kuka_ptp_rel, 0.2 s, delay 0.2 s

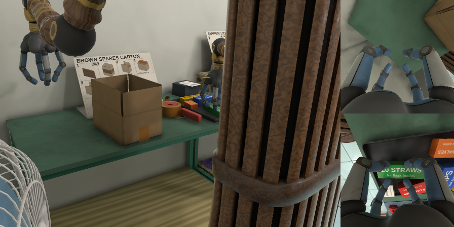R joints -1 1 26 92 0 -92 32, 502 -434 850, 0 0 -100, 54 -84 0, 62, tips 0 -41 178, 42 -1 178, -2 41 178, -41 1 178. L joints 25 29 -29 82 15 -103 91, 744 292 1034, 7 -2 -100, -9 -100 1, 50, tips 0 35 179, 35 0 179, 0 -35 179, -35 0 179. Torso joints 628. Base. Camera -439 622 1296, 73 -59 -33, -63 -78 1

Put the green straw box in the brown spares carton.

R: PTP_REL {A1 -1.00, A2 -0.04, A3 -1.28, A4 5.11, A5 0.02, A6 -4.99, A7 -1.83}
R: GRIP(45.0)
R: SET_index({index_x -1.1, index_y 0.1, index_z -0.4})
R: SET_middle({middle_x 0.1, middle_y -1.5, middle_z -0.5})
L: GRIP(50.9)
